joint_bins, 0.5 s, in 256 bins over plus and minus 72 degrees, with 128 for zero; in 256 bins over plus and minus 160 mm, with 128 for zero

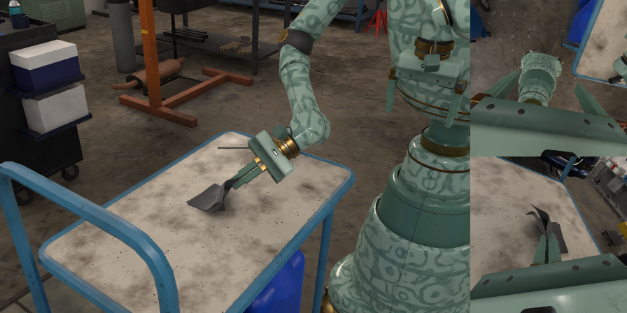R joints 21 34 -53 86 -11 -77 79, 511 -327 806, 77 -44 -46, -10 -80 59, 3. L joints 66 8 -85 115 111 -128 150, 284 -28 968, 0 0 -100, 0 -100 0, 110. Torso joints 393. Camera 1173 146 1353, -70 -50 -51, -58 81 0

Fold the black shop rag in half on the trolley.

123 141 133 137 128 153 149 0 128 128 128 128 128 128 128 255 128
